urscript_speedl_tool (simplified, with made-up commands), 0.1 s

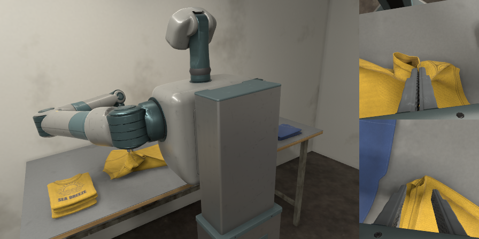R -6 619 1160, 3 100 -6, -87 0 -49, 50. L -285 532 1089, 19 93 -33, -87 0 -49, 2. Base. Camera 665, -3 34 94, 100 8 0

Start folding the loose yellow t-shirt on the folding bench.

right: speedl(in_tool([0.015, 0.002, 0.068, 0.00, 0.00, 0.00]), a=5)
right: rq_move(156)
left: speedl(in_tool([0.000, 0.000, 0.000, 0.00, 0.00, 0.00]), a=5)
left: rq_move(254)
set_base([0.000, 0.000, 0.00])
